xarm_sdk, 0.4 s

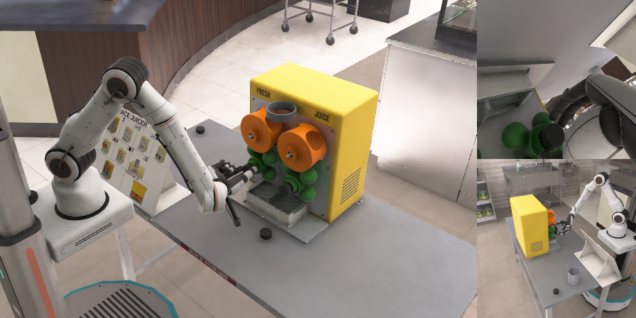R 532 -290 169, 100 -1 2, 2 82 -57, 52, tips 21 30 176, 33 103 178, 9 103 178, -14 57 94, -31 56 85. Base. Camera -469 -1208 1135, 60 57 -56, 69 -73 -1
arm.set_servo_cartesian([532.0, -289.8, 168.6, -88.1, 55.5, -88.8])
arm.set_gripper_position(325)
arm.move_thumb(21.0, 29.7, 176.2)
arm.move_index(33.5, 103.3, 177.9)
arm.move_middle(8.7, 103.0, 177.8)
arm.move_ring(-14.1, 57.3, 93.8)
arm.move_little(-30.6, 55.7, 84.5)
base.move(0.0, 0.0, 0.0)

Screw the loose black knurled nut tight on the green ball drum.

arm.set_servo_cartesian([530.6, -288.6, 169.0, -90.3, 29.6, -90.6])
arm.set_gripper_position(326)
arm.move_thumb(20.6, 30.4, 176.2)
arm.move_index(33.6, 103.8, 177.8)
arm.move_middle(8.7, 103.5, 177.8)
arm.move_ring(-14.2, 57.4, 93.4)
arm.move_little(-30.3, 55.8, 84.6)
base.move(0.0, 0.1, 0.0)
